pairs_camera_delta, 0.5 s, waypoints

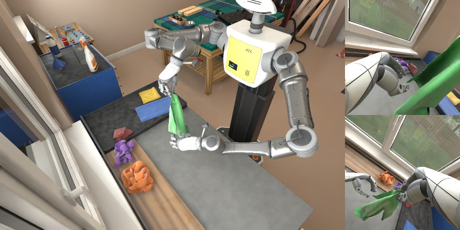R -12 -105 988, 7 70 71, -80 47 -38, 0, tips 17 44 135, 27 55 136, 6 52 136, -11 51 132. L 29 110 1071, -29 -21 93, 92 -32 22, 23, tips 15 -31 134, 25 -70 135, 7 -70 135, -11 -71 131. Base. Camera 1061, -7 -69 -72

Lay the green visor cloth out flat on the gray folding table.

R: position x=+0 y=+0 z=+0 grip=+1 thumb thumb_x=+3 thumb_y=+23 thumb_z=-9 index index_x=-5 index_y=-14 index_z=-6 middle middle_x=-1 middle_y=-7 middle_z=-3 | L: position x=-13 y=-12 z=+18 rotation rx=-0.1 ry=+0.0 rz=+0.1 grip=-1 thumb thumb_x=-1 thumb_y=+0 thumb_z=+0 index index_x=+0 index_y=+0 index_z=+0 middle middle_x=+0 middle_y=+0 middle_z=+0 ring ring_x=+0 ring_y=+0 ring_z=+0 | base forward=+0 left=+0 turn_left=+0.0
